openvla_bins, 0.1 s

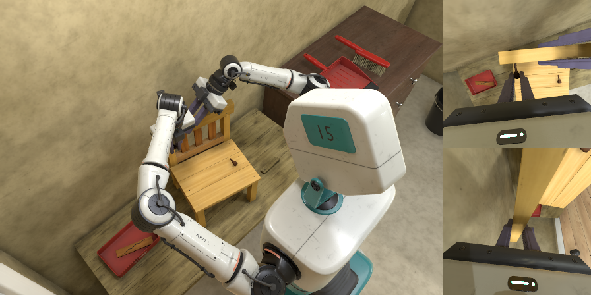R -123 -73 1226, -58 69 43, 51 72 -47, 26. L -157 1 1190, -8 45 89, 83 -46 30, 15. Base. Camera 1321, -1 -57 -82

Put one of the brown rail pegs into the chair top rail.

128 130 128 127 128 126 0 129 130 125 130 127 128 0 128 128 128
